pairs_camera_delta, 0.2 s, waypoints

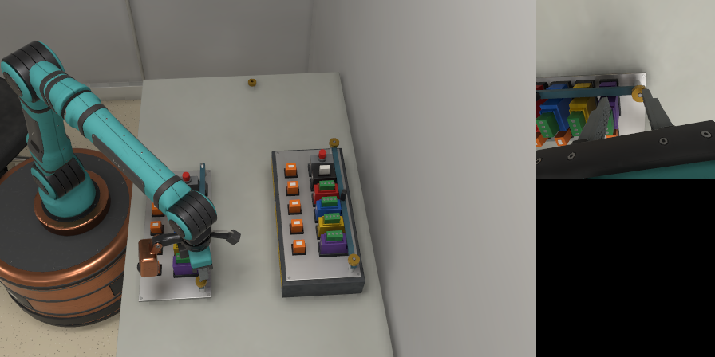R -161 211 1384, 0 59 81, 24 78 -58, 47. Camera 1338, 0 -59 -81

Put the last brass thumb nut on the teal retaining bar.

position x=+8 y=-53 z=+24 rotation rx=+0.0 ry=-6.9 rz=-9.3
